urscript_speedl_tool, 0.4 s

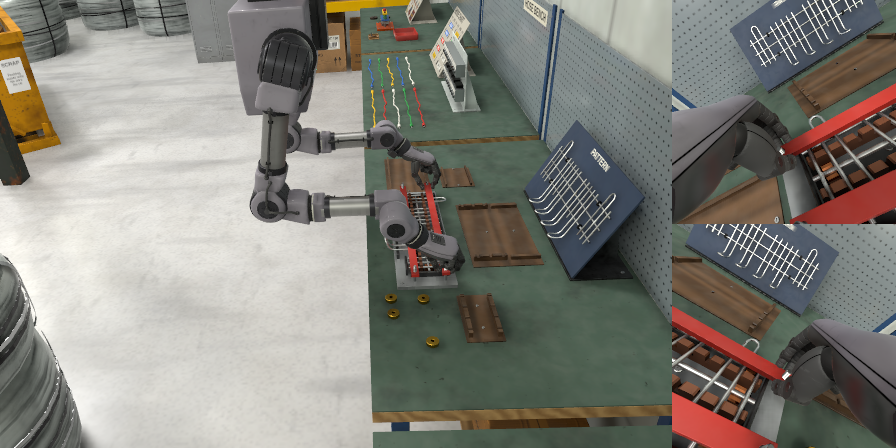R 223 906 1222, 14 98 14, 99 -14 -3, 15, tips 15 31 124, 22 62 125, 5 62 125, -12 42 56, -28 40 51. L 236 902 1674, 14 98 -14, -99 14 3, 15, tips 15 -32 124, 22 -63 125, 5 -62 125, -12 -43 56, -28 -40 51. Base. Camera 955, -4 52 85, 100 7 0

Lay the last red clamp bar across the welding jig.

speedl(in_tool([0.001, 0.000, 0.003, 0.00, 0.00, 0.00]), a=5) # right
rq_move(253) # right
set_thumb([-0.002, 0.001, 0.000]) # right
set_index([0.000, 0.000, 0.000]) # right
set_middle([0.000, 0.000, 0.000]) # right
set_ring([0.000, 0.003, -0.002]) # right
set_little([-0.001, 0.003, -0.002]) # right
speedl(in_tool([0.000, 0.000, -0.001, 0.00, 0.00, 0.00]), a=5) # left
rq_move(254) # left
set_thumb([0.000, 0.000, 0.000]) # left
set_index([0.000, 0.000, 0.000]) # left
set_middle([0.000, 0.000, 0.000]) # left
set_ring([0.000, 0.000, 0.000]) # left
set_little([0.000, 0.000, 0.000]) # left
set_base([0.000, 0.000, 0.000])
